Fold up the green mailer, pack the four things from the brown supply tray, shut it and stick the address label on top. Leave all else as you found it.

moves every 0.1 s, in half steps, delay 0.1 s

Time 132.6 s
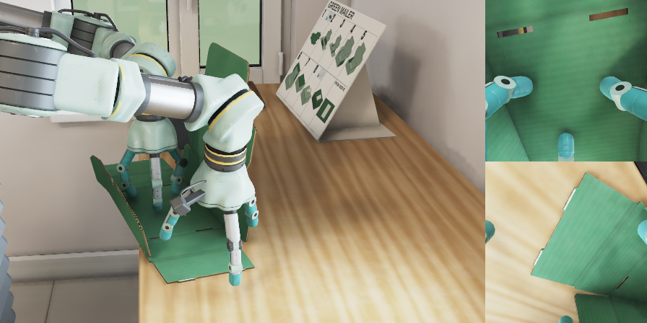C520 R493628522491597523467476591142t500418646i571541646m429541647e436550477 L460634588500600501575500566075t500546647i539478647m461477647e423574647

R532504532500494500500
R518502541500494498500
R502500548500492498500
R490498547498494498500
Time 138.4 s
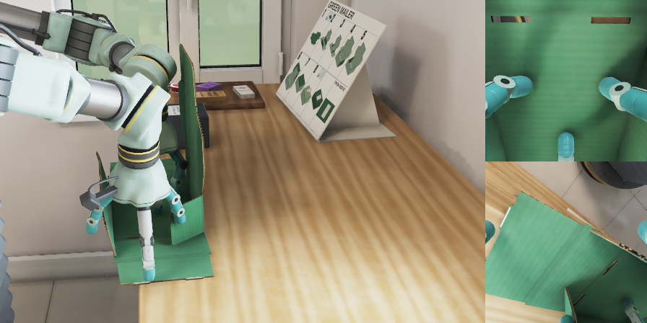C520 R462629528494597524476476594142t500418646i571541646m430542647e426546461 L460635588500600499575501566074t500545647i540478647m461477647e423574647

R514498509
Rm499501499
hold
Ri499500501m499500500 Li494499501
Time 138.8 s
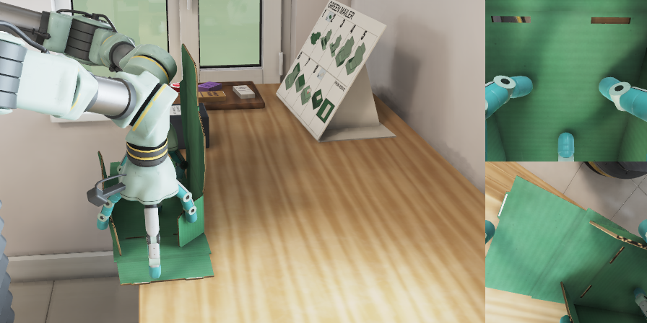C520 R465628530496597524482475595142t500419646i572541646m430541646e428546463 L460635588499600499575501566074t500545647i540478647m461477647e423574647

Rm499500500
Ri498500501m499500500 Li494499500
Lm499501500
Ri497500501
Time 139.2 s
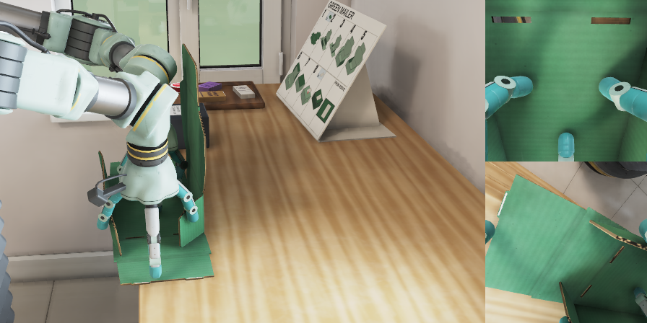C520 R465628530496597524482475595142t500419646i572541646m429541646e428546463 L460635588499600500575501566074t500545647i539478647m461477647e423574647

R500500502
Lt500501500
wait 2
R502498502t500505500i499500500m505498500
R503498505t500513500m512494500 Lm500502501
R505498507502500500500t500512500i500499500m511494500
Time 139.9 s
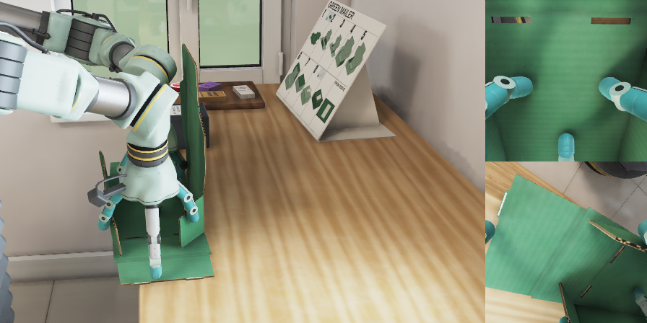C520 R465629530496597524482475595142t500420646i571541647m429541646e428546463 L460636588499600500575501566074t500545647i539478646m461477646e423574647

R506498510t500510500i501500500m511494500
R506498511504500501500t500506500i500501500m511494500
R504500511t500504500i499501500m512494500 Lt500501500m500502502
R504500511504500501500t500504500m512494500
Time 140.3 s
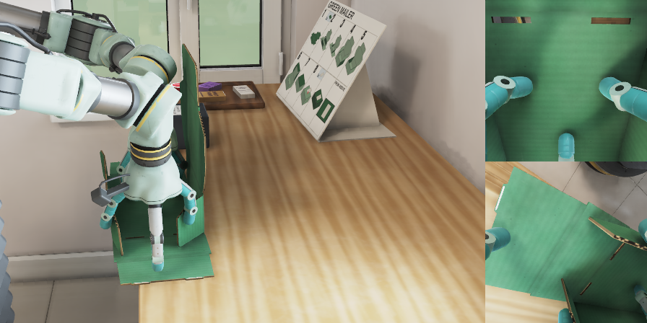C520 R466629531496597525482474595127t500434647i573541646m442533646e429546464 L460636588499600500575501566074t500545647i539478646m461477646e423574647

R502500511504500501500t500504500m512494500
R503500513t500504500m505497500
R505500513504500501500t500504500m505497500 Li494499501
R505498513t500505500m504498500 Lm500501501
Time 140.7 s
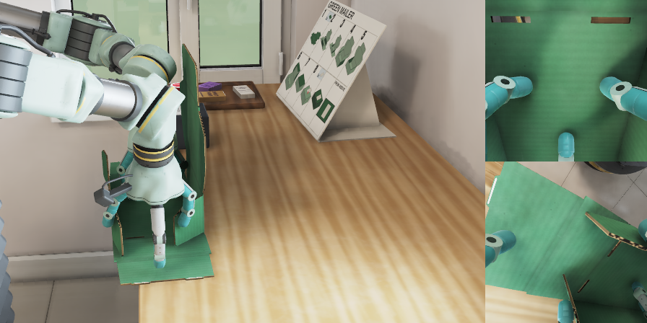C520 R467629533495596528482472594115t500439647i572541646m454526646e429547465 L460636588500600499575501566074t500545646i539478646m461478647e423574647

R505498513504500501500t500505500
R503498513t500505500
R501498513504500501500t500504500
R501498515t500504500
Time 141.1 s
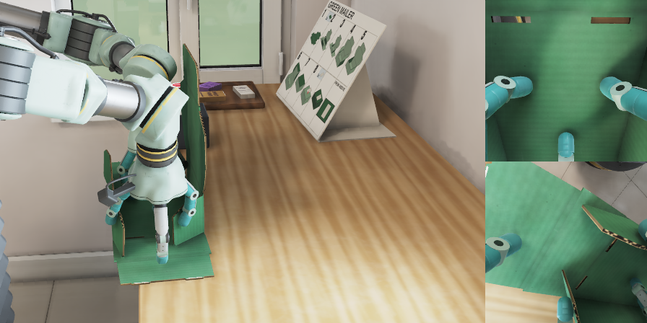C520 R468629535495595530482470594108t500445647i572541646m458523646e430548466 L460635588499600499575501566074t500545646i539478647m461478647e423574647

R503498513504502501500t500504500
R503498513 Li494499500
Rt500503500
R501498506502500500500t500493500i494498502m504499500
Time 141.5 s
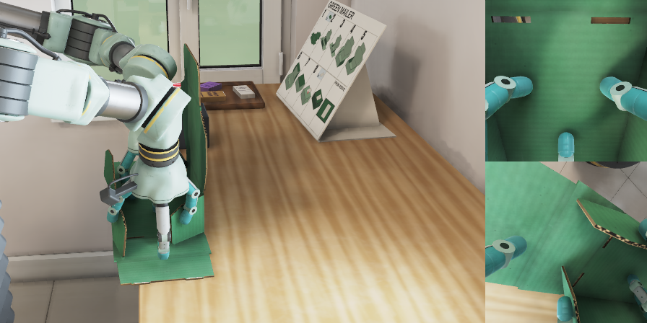C520 R468629536494595531482468593105t500450647i573541646m458523646e430549467 L460635588499600499575501566074t500545646i539478647m461477647e423574647

Rt500504500i479489506m518491497 Lm499501500
Rt500518497i461479506m532483490
R502498502t500531493i447472502m539479482
Rt500523494i453475499m527486486
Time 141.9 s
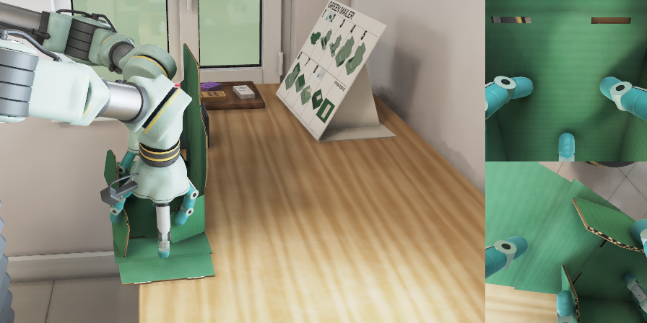C520 R468629537494594533482467593083t500455646i564534649m473514644e430549467 L461635588500600499575501566074t500545646i538478646m460479646e423574647

Rt500486503i495500496m470518509 Lm502498501
Ri502505492m463522514 Li499497501m502497501
R502498502i506507492 Li500497501
R499498506502502498500i502505493 Lt500499500i501496501m502495501
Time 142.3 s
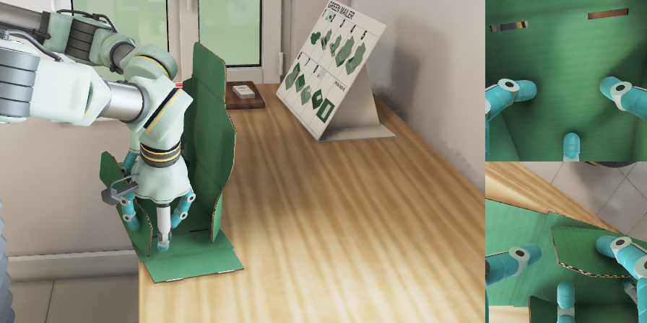C520 R468629537493594532482467593064t500459646i541521649m472516645e430549467 L461636588500600500575500566071t500546646i534479646m458483646e423574647

R495498513506500499500i501503497 Li502496501m503494501
R494498517508500502500 Li503496502m503493502
R495500523510500502500i499502501 Li504496502m503493502
R494502525512500503500i499501502 Li505496502m503492502
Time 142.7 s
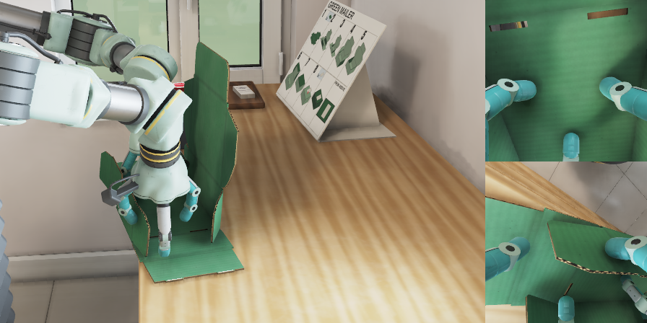C520 R468629539494593535482464592081t500452647i543525643m459524646e430550467 L461636588500600500575500566071t500545647i535479646m459483646e423574647

R494502525512502503500i498501502 Lm503491502
R494500525510500502500i497500502 Li506495502m503490501
R495498523i496500502 Li506495502m504489501
R494498525504500501500i495500502 Li507495502m503489501
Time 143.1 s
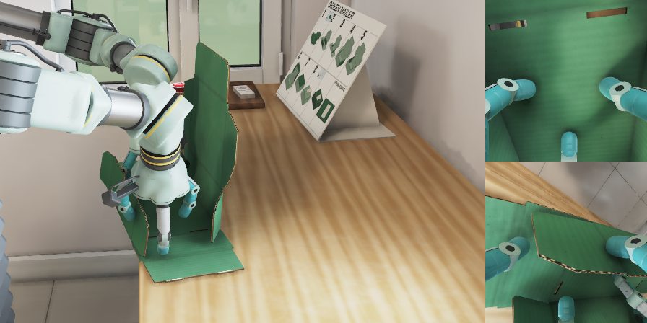C520 R468629543492591541483459589082t500452647i544525645m459524646e430552467 L461635588501600499575500566071t500545647i535478646m461480647e423574647

R494498527 Li508495502
R494498527i495500501 Li509494502
R496498526502502498500i494500501
R497498522i493500501 Li510494501m499496500
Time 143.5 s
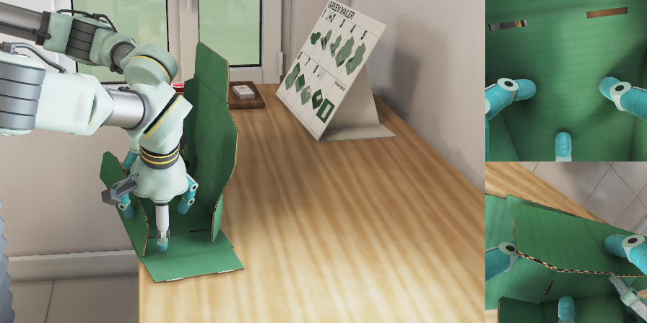C520 R467629547492590542483457589081t500452647i545524647m459524646e431553469 L461636588500600500575500566071t500545647i536479646m463475647e423574647

R499498516i492501500e508498512
Ri491501500 Li511494501
Ri490502500 Li512493502m498497501
Lm498498501
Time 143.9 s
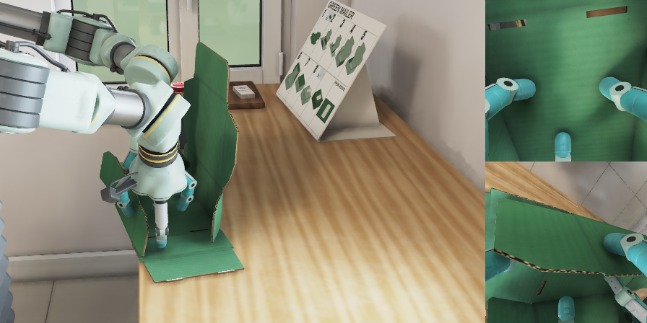C520 R466629549492590543483456588081t500452647i545523647m459524646e432553470 L461636588500600500575500566071t500545646i536479646m464475646e423574647

Ri489503500 Li513493502m497498501
R501498504500502500500i489503499 Li514493502m497499501
Ri488504499 Lm496499501
Li515492501m496500501
R503496505t500495500i493507500m495502501 Lm495500501
R500488500t500486499i502512500m488507500 Li516491501
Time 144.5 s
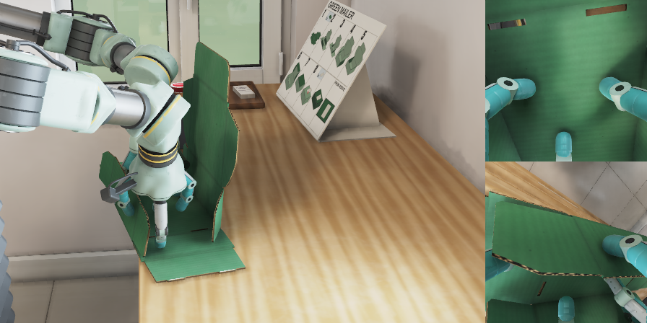C520 R466630549491590543483456588080t500452647i543523647m459524646e432553470 L461636588500600500575500566071t500545646i536479646m464476646e423574647

R499478494t500479499i513518500m482510500 Lm494500501
R495466485498500500500t500475500i523521499m478513500 Li516491501m493500501
R493458476498498500500t500479500i527519496m481511500
R494458472494492499500t500488500i519507497 Lm493500501
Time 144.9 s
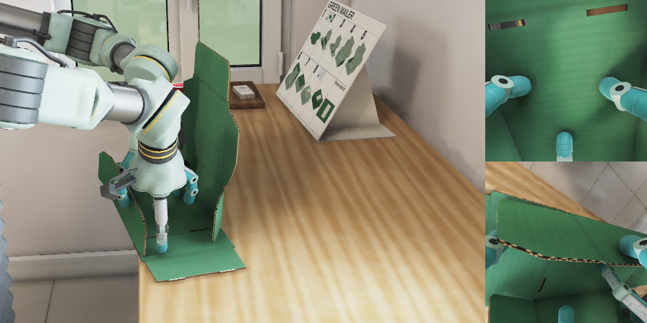C520 R466627548492590543483456588121t500431647i555540648m441534647e431551469 L461636588500600500575501566075t500545646i541476646m463476646e423574647

R498464471491484496500t500495500i507496500 L493516503
R506472471487478495500i499492502 Li510494501m493500501
R510478472487474495500 Li509495502m492500501
R515478470485472495500i498497501 Li508495502
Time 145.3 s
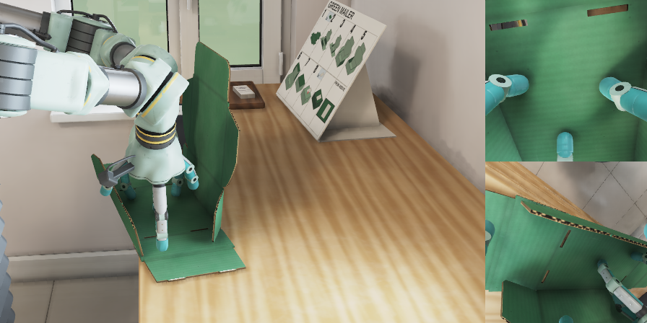C520 R466621543491592539476460589142t500418647i573544646m429541647e430547467 L461636588500600500575501566076t500545646i543476646m463477646e423574647

R515478470485470495500 Li507495502
R515480470485470495500 Li506496501m492500501
R517484469485470495500 L493516503500500498500i506496501
R522494464487470493500 L495514503i505496501m493500501
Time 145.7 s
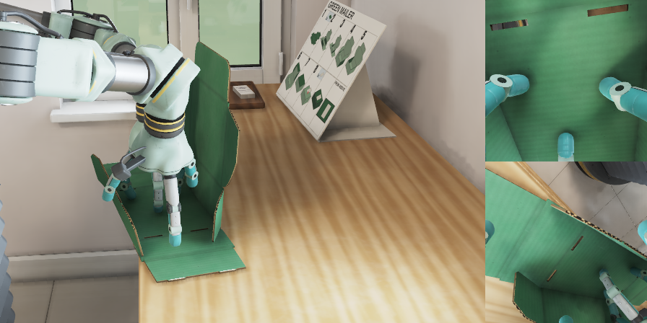C520 R468618537488595529461468586142t500418647i571541647m429541647e431544468 L461636588499600500575501566076t500545646i542476647m461477646e423574647

R527502461489470494500 L495512503
R530510455491470494500 L495506503i504497501
R530512455492470492500 L495502503
R528512455492468492500e506508510 L495496503i503497501
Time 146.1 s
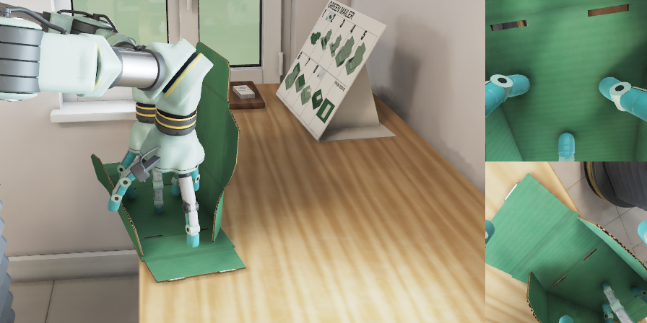C520 R473618531487597521445475580142t500418647i571541647m429541647e432544470 L461636588499600500575501566076t500545646i542476647m460478647e423574647

R528510455492468492500e506506510 L494492501
R528510457492468492500 L496490501i501499501m497500501
R528514457492470492500 L496490499i497502500m502500500
R528516455492470492500 L498492502i495503499m505500499
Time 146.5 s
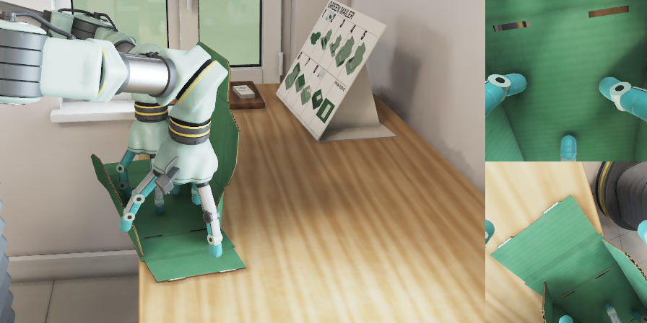C520 R478620523488598514430481569142t500418647i571541647m429541647e432545470 L460635588500600500575500566082t500545646i544474648m455477647e423573647

R530516455492470492500 Li495503499m505500499
R535516463492468490500 Li497502499m504500499
R539516474492468490500 Lm502500500
R543520491494468490500
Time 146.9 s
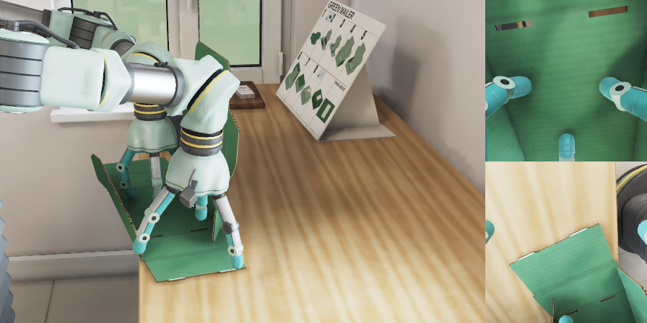C520 R483624515490599508418487556142t500418647i571541647m429541647e433548471 L460634588500600500575500566075t500545646i539477647m460477647e423573647

R548522504494470490500
R548524513496470491500
R550522515496470489500
R548522517496470489500
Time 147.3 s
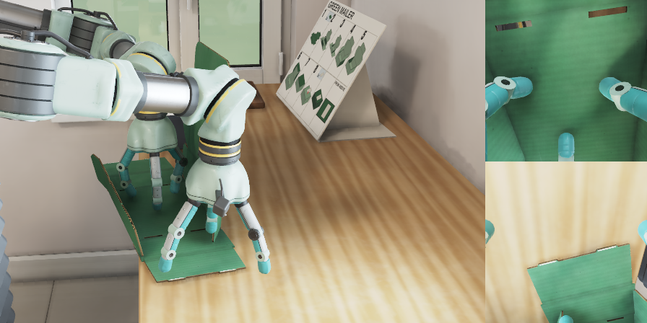C520 R492628514494600503409493541142t500418647i571541647m429541647e436552477 L460634588500600500575500566074t500545646i539477647m461477647e423573647

R545520520496472489500
R534518532496478491500
R520514541497484495500
R506508546
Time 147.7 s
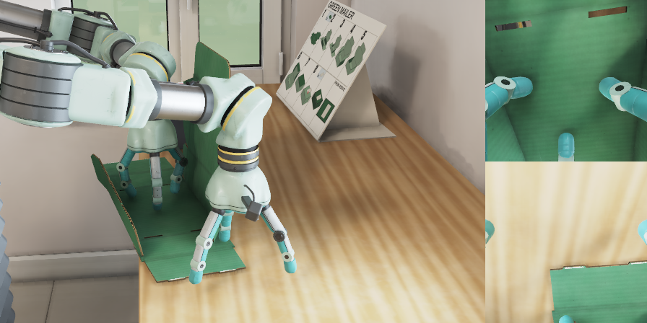C520 R500632517499600501403499525142t500418647i571541647m429541647e439556485 L460634588500600500575500566074t500545646i539477647m461477647e423573647

R493504539
R485500523500500498500
R477498509500504498500
R474496498e498492483
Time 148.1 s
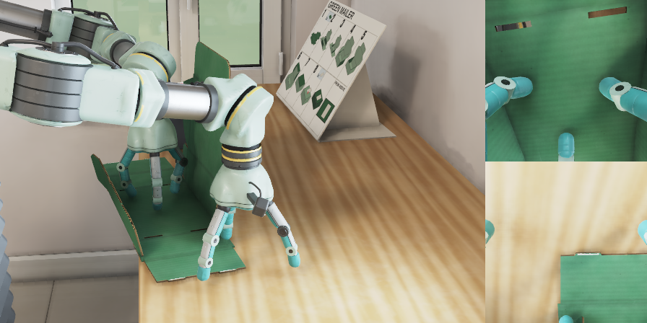C520 R501633524500600500402500522142t500418647i571541647m429541647e440557490 L460634588500600500575500566074t500545646i539477647m461477647e423573647

R472496496500506500500
R472496496500506500500
R472496496500508500500
R472496498500506500500
